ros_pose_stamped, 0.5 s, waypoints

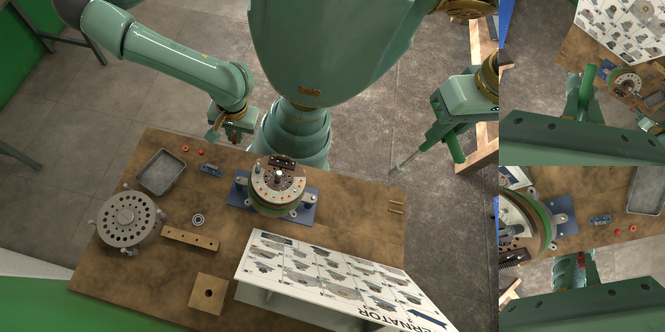R 327 -156 932, 0 0 -100, 1 -100 0, 13. L 359 219 1171, 0 0 -100, 34 -94 0, 14. Base. Camera 675 -20 1574, -40 -11 -91, -28 96 0
right_pose: {position: {x: 0.3271, y: -0.1562, z: 0.9323}, orientation: {x: -1.000, y: -0.007, z: 0.002, w: 0.001}}
right_gripper: {position: 0.0126}
left_pose: {position: {x: 0.3587, y: 0.2193, z: 1.1714}, orientation: {x: 0.985, y: 0.174, z: 0.001, w: 0.000}}
left_gripper: {position: 0.0141}
base: {forward: 0.0000, left: 0.0000, turn_left: 0.000}

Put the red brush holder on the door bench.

right_pose: {position: {x: 0.3218, y: -0.1735, z: 0.8288}, orientation: {x: -1.000, y: -0.007, z: -0.001, w: 0.001}}
right_gripper: {position: 0.0000}
left_pose: {position: {x: 0.3587, y: 0.2192, z: 1.1719}, orientation: {x: 0.985, y: 0.174, z: 0.001, w: 0.000}}
left_gripper: {position: 0.0000}
base: {forward: 0.0000, left: -0.0001, turn_left: 0.000}
